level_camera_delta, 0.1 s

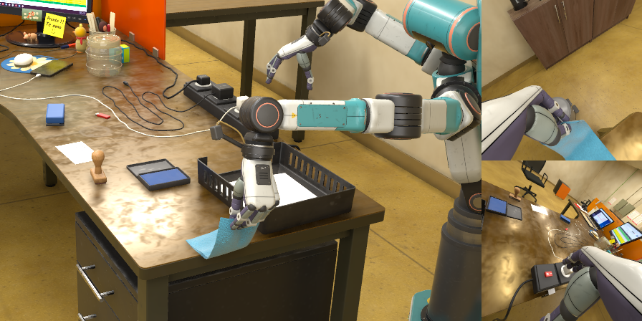R 168 687 2068, 0 100 0, -96 0 26, 93, tips 15 -10 122, 21 103 119, 4 105 123, -13 105 119, -28 101 98. L 32 760 1399, -35 91 21, -40 -35 85, 0, tips 16 -40 123, 21 -54 121, 4 -50 124, -12 -47 119, -28 -50 106. Camera 858, 2 41 91, 100 -5 0

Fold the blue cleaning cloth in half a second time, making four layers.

R500500499 L490498514484500491501t502482492i499509497m501507497r500500500l500500500
